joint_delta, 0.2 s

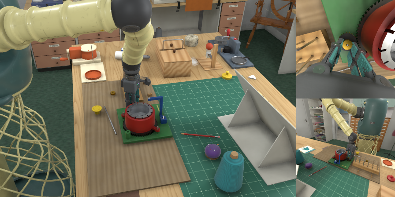R joints 111 37 35 120 -96 -46 -62, 588 -194 67, 0 0 -100, -64 -76 0, 24. Torso joints 846. Base. Camera 219 -1276 919, 31 75 -58, 92 -38 0

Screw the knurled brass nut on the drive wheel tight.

R496499506497503497629497 B500500500
